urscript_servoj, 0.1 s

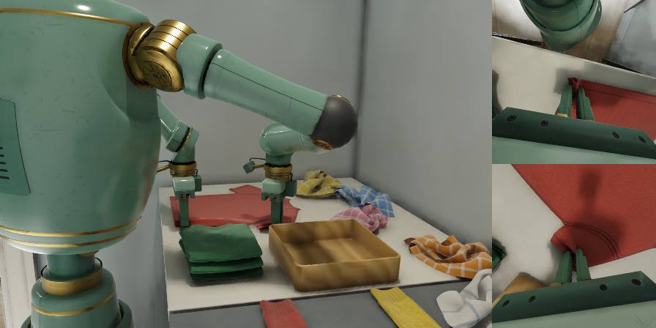R joints 44 66 -67 116 87 -91 158, 360 -323 815, 0 0 -100, 99 14 0, 9. L joints 82 -13 -116 95 96 -83 90, 261 -109 814, 0 0 -100, 74 67 0, 10. Torso joints 340. Base. Camera -595 -769 1222, 85 48 -24, 49 -87 1
servoj([0.7732, 1.1568, -1.1727, 2.0321, 1.5220, -1.5803, 2.7656]) # right
rq_move(234) # right
servoj([1.4280, -0.2277, -2.0229, 1.6572, 1.6796, -1.4405, 1.5760]) # left
rq_move(233) # left
set_torso([0.340])
set_base([0.000, 0.000, 0.0000])

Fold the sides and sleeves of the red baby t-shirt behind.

servoj([0.7755, 1.1477, -1.1722, 2.0151, 1.5244, -1.5795, 2.7558]) # right
rq_move(237) # right
servoj([1.4252, -0.2203, -2.0248, 1.6553, 1.6753, -1.4367, 1.5671]) # left
rq_move(236) # left
set_base([0.000, 0.000, 0.0001])
